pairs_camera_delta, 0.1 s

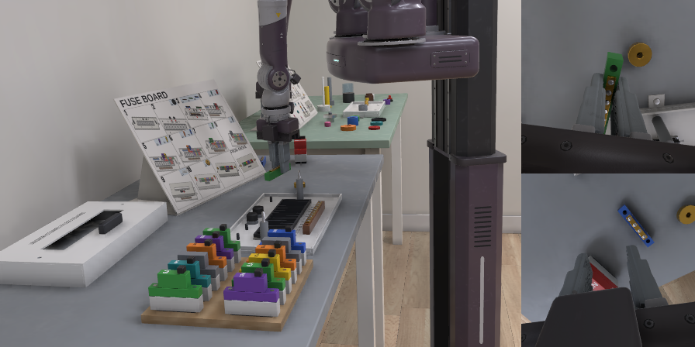R 37 -143 1958, 0 99 10, -79 -6 61, 40. L 50 -16 1678, 8 95 29, 84 9 -54, 13. Base. Camera 427, -6 -97 -22

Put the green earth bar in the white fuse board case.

R: position x=-7 y=+3 z=+5 rotation rx=+1.6 ry=-6.3 rz=-1.4 | L: position x=-6 y=+4 z=-18 rotation rx=-2.9 ry=-6.5 rz=-1.0 grip=-13 | base forward=+0 left=+0 turn_left=+0.0
